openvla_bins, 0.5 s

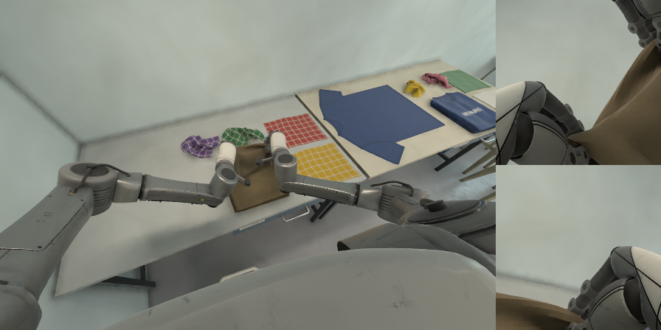R 88 -99 835, -20 2 98, 14 -99 5, 1, tips 16 33 134, 24 49 134, 3 51 136, -11 51 131. L -85 -49 800, -20 1 98, -15 99 -4, 2, tips 18 -47 133, 24 -66 135, 7 -65 136, -11 -59 131. Base. Head -17 54. Camera 1627, 0 -58 -82

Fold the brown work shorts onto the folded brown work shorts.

131 140 130 131 128 128 0 128 128 128 128 128 128 128 128 128 128 128 128 131 139 131 130 127 128 0 128 129 127 128 128 128 128 128 128 128 128 128 128 128 128 128 128
